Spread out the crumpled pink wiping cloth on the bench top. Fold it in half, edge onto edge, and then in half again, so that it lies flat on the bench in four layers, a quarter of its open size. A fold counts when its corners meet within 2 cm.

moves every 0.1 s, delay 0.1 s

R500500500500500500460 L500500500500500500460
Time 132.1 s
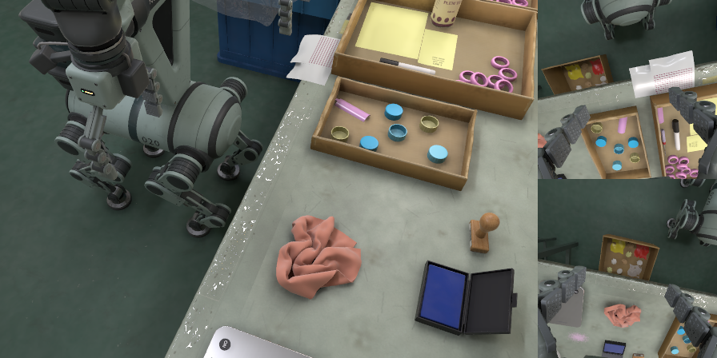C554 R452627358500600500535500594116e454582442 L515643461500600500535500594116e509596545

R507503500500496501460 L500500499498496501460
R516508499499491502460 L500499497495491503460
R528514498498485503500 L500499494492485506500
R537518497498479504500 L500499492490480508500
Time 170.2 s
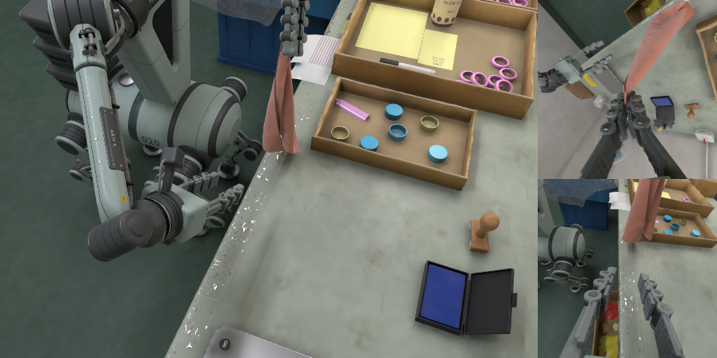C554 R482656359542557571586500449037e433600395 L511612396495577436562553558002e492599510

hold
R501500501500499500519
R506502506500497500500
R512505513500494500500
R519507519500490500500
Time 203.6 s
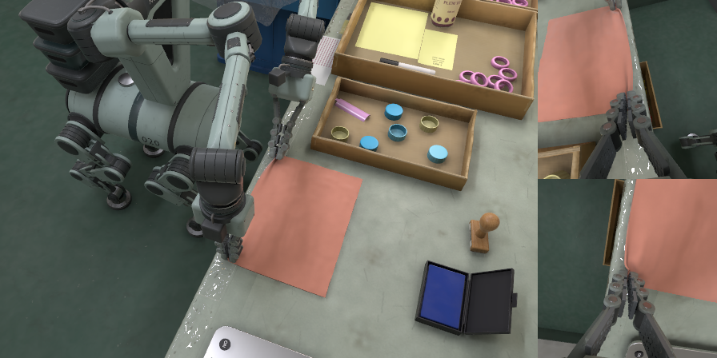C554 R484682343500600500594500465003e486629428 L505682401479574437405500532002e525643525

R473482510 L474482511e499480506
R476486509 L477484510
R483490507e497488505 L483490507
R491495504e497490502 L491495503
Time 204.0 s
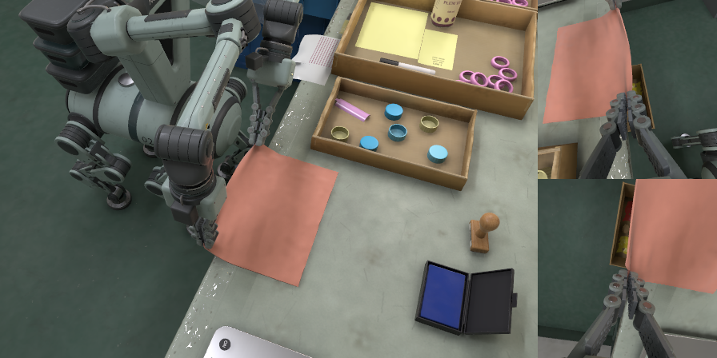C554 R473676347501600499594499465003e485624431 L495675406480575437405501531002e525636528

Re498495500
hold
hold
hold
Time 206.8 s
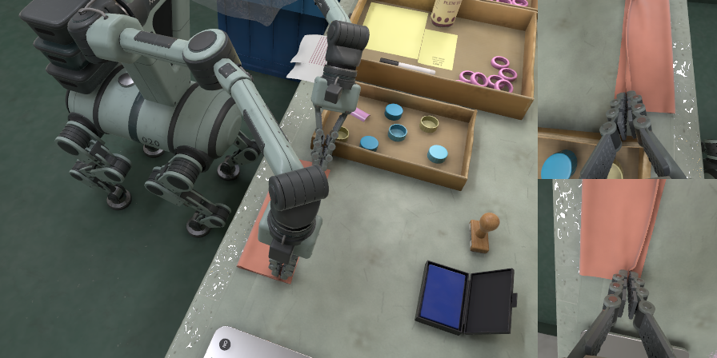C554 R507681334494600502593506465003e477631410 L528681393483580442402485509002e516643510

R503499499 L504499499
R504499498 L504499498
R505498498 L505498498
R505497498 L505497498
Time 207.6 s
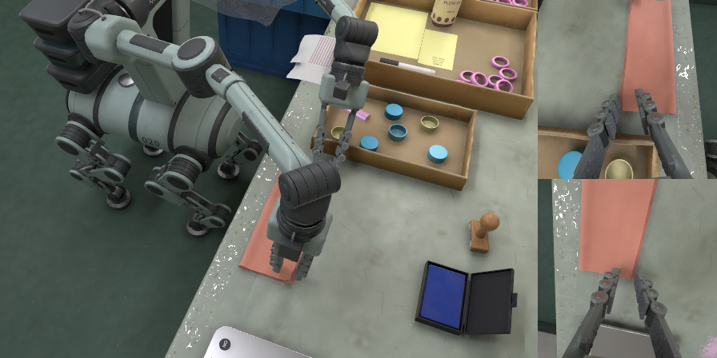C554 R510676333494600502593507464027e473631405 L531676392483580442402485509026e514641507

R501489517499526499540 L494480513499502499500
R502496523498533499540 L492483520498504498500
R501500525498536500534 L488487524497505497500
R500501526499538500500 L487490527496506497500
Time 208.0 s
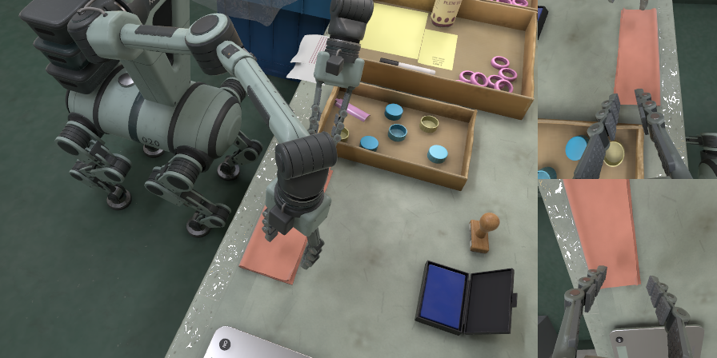C554 R510672341496600502571504430069e478627414 L527668399483579441402489514026e518637514

R501502527499538500500 L487490529497506498500
R501502527499538500500 L486489529497506498500
R501502527499538500500 L486490528497507497500
R501502527498537500500 L486491528497507497500
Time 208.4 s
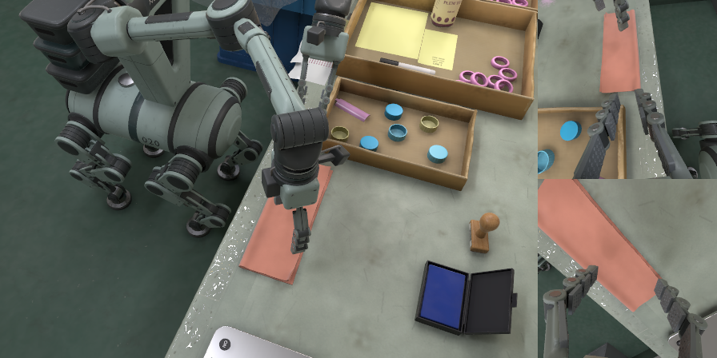C554 R510672353499600502520502402090e486626430 L521664411481576438403495523026e526635530

R501502526498536500500 L487490528497506498500
R500502520499530500500 L489492522498505498500
R500502514500521500500 L492495515499504499500
R500501507500511500500 L496498508
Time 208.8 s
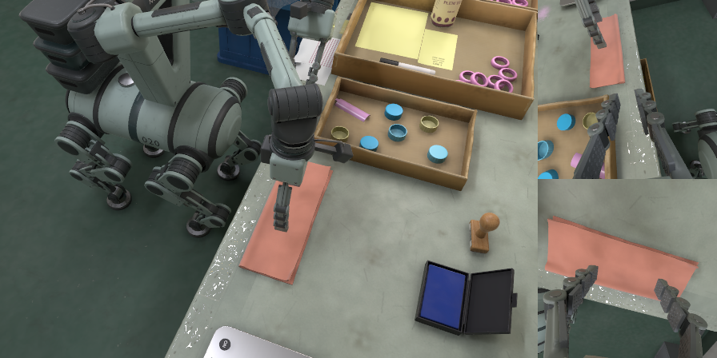C554 R510673364500600500470500404090e490628444 L515660422480575437405500531026e529635543

hold
R500500500
hold
hold
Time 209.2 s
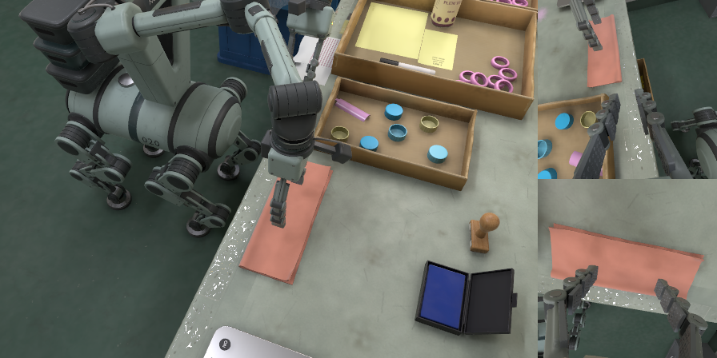C554 R510673365500600499465499406090e490628446 L515659423479574437405500532026e529635545

Re495484501
Re490471501
R500499500e487468500
Re486471497
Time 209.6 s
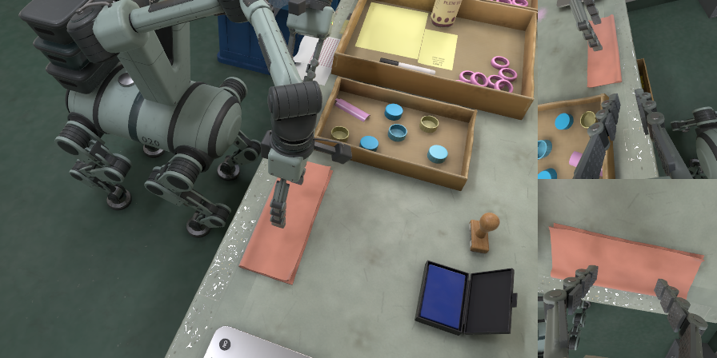C554 R510673365500600500465500406090e487618446 L515659423478574437405499532026e529635544

Re485472496
Re483472494
Re482473492
Re481475490
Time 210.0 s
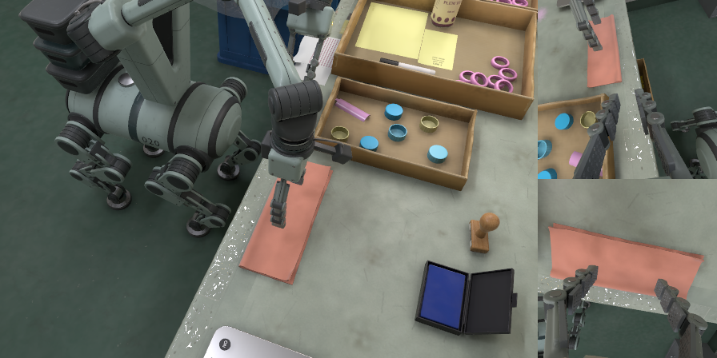C554 R510673365500600500465500406090e479606444 L515659423478574437405499532026e529635544

Re480476489
Re479478487
Re478480485
Re478483484
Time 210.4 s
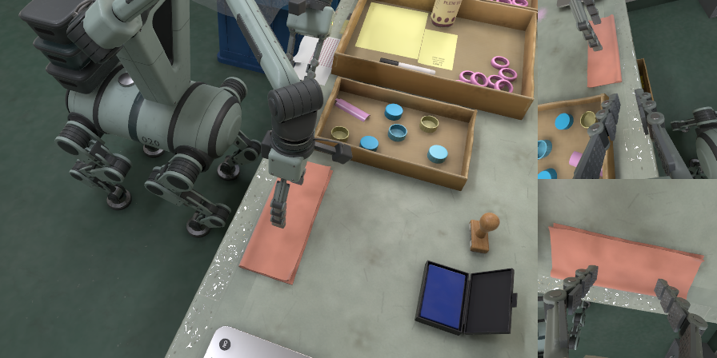C554 R510673365500600500465499406090e473598440 L515659423479574437405499532026e529635544

hold
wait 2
R500500500
hold
R501502500
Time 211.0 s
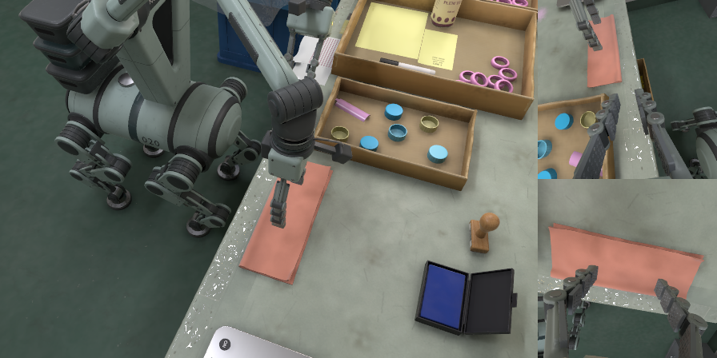C554 R510673365500600500465500406090e467594436 L515659423479574437405499532026e529635544

R502508500
R502515500500499500500e510509502
R502520500e515513505
R502520500e515514505
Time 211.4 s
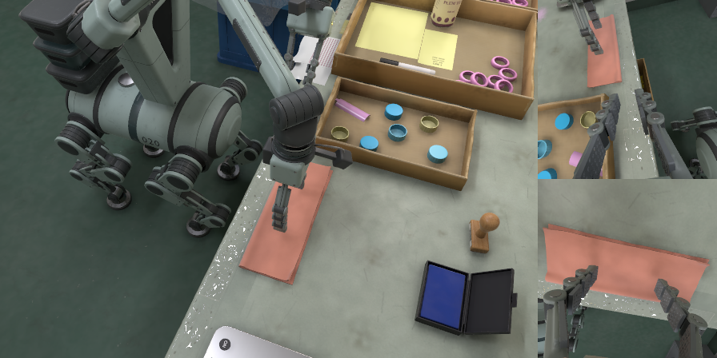C554 R511678365500600500466500406090e469596436 L515659423479575437405500532026e529635544

R500516500e511511503
R500510500e507507503
R500504500e504504501
R501502500500501500500e503503500
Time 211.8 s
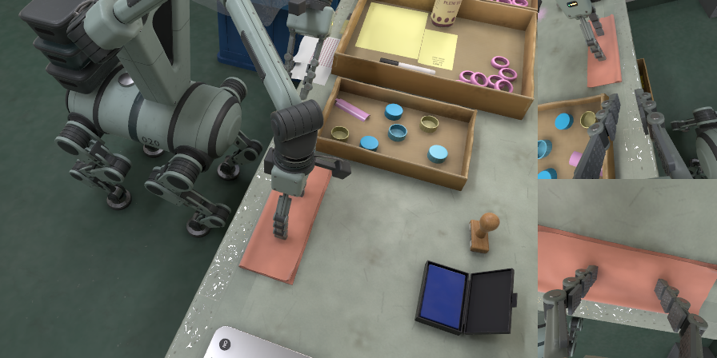C554 R512684365500600500466500406090e474601438 L515659423479574437405500532026e529635544

R504502498500506500500e507508501
R507502497500512500500e513515503
R511502497500519500500e514519502
R514502497500524500500e512518499
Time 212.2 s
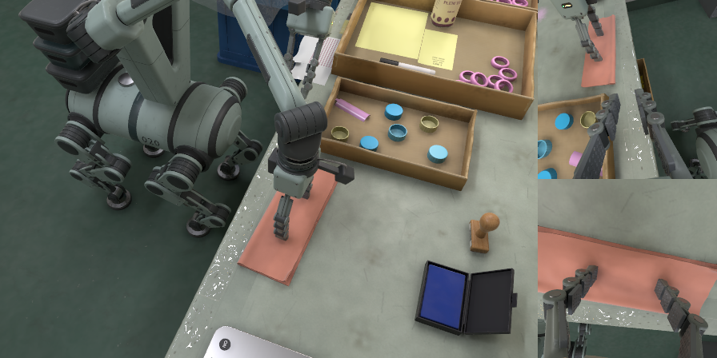C554 R515684364500600500450500414090e478606439 L515659423479574437405500532026e529635544

R515502497500525500500
R514502498500525500500
R513502499500526500500
R513502500500526500500
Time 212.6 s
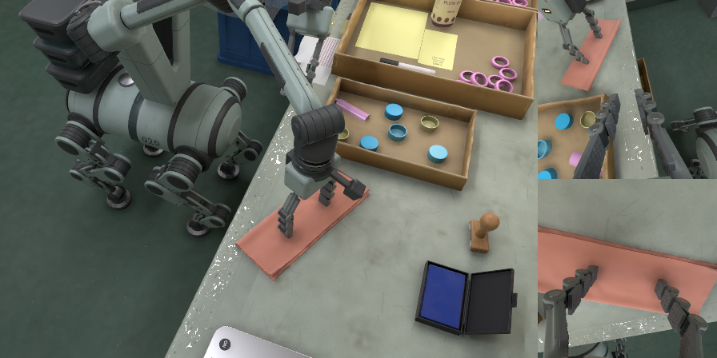C554 R520684363500600500424500435090e481611438 L515659423479574437405500532026e529635544

R512502501500526500500
R511502502500526500500
R510502504500526500500
R510502505500526500500
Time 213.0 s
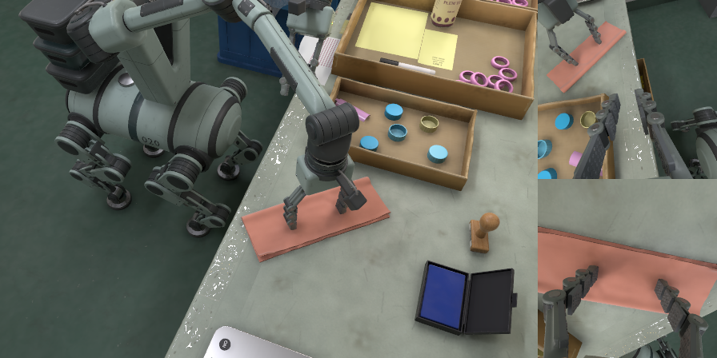C554 R525684364500600500405500470090e484616438 L515659423479574437405500532026e529635544

R509502506500526500500
R508502507500525500500
R507502508500526500500e502501506
R506502509501525500500e501500505
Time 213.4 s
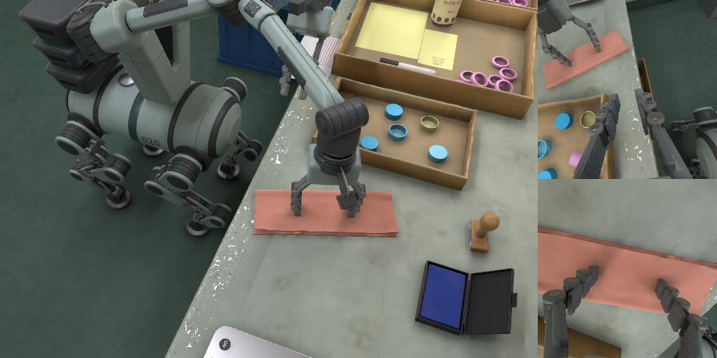C554 R528684366500600499400500508090e485619439 L515659423479574437405500532026e529635544

R505501508501520500500e502502506
R503502506500514500500
R501502504500507500500
hold
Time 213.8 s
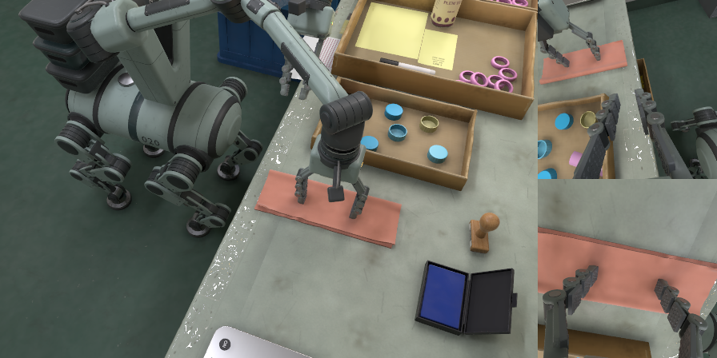C554 R530684369500600500406500535090e486619442 L515659423479574437405500532026e529635544

hold
R500495500 L499502494499500500500
R500488500 L497504487
R497482500 L494507480498500500500
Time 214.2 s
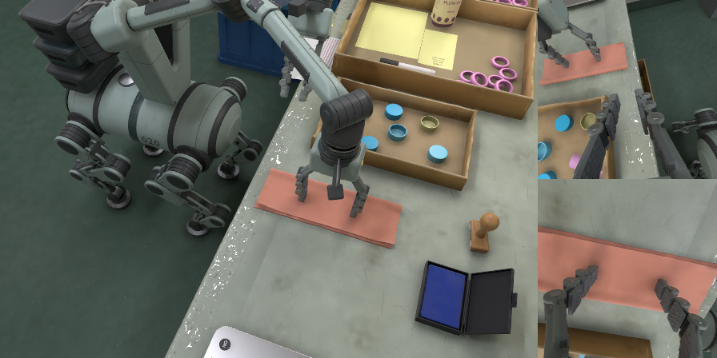C554 R530681369500600500406500535090e486618442 L514660420478574436405500532026e529635542

R493479500500500500460 L493508476497500501500
R484481501500500500460 L493509474497500501500
R473487502500500500460 L493509474497500501500
R465491503 L493509475497500501500
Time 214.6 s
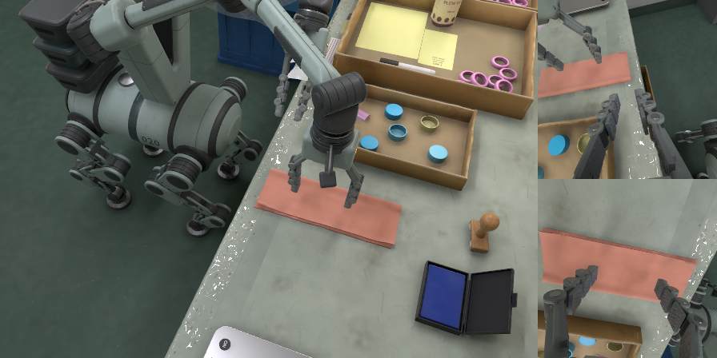C554 R525674370500600500406500535090e484614444 L512664410477571434405500532026e528637536

R461494503 L493509475497499500500
R460495503500500501460e492485513 L493509474497499500500
R460495502500500501460e491485510 L493508475497500501500e492504481
R468495502501500501469 L494506480
